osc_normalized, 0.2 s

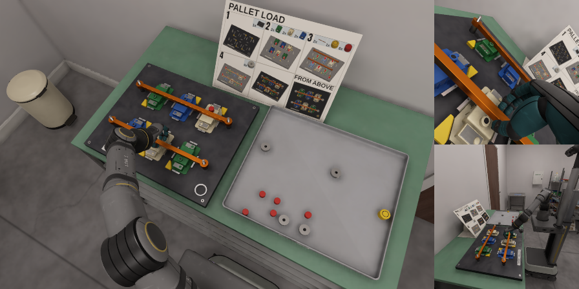R 412 429 65, 0 -1 -100, 100 -1 0, 18, tips 14 24 104, 20 54 105, 5 55 105. Base. Camera 162 25 869, 36 26 -90, 47 -88 -7

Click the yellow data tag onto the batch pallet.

[-0.003, -0.001, 0.001, 0.000, 0.000, 0.000, 0.48, -0.007, -0.001, -0.001, 0.000, 0.014, -0.001, 0.000, 0.007, 0.000, 0.000, 0.000, 0.000]
